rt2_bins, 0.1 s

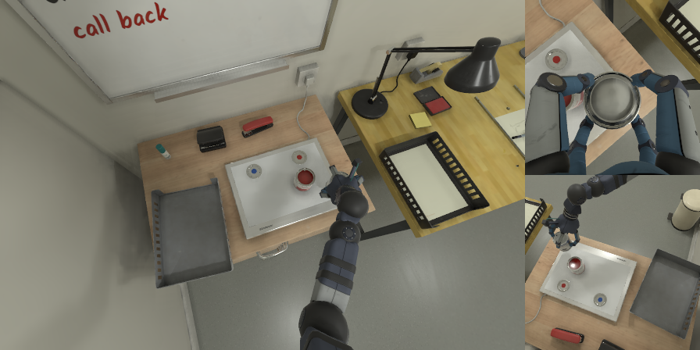R 416 -354 143, 42 -35 -84, -91 -16 -38, 71, tips 0 -44 145, 43 2 146, 1 43 146, -44 0 146. Camera 253 -18 901, 34 -11 -93, -32 -95 0

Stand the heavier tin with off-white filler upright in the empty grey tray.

0 126 134 128 128 128 132 160 128 128 128 128 127 127 127 128 127 128 129 128
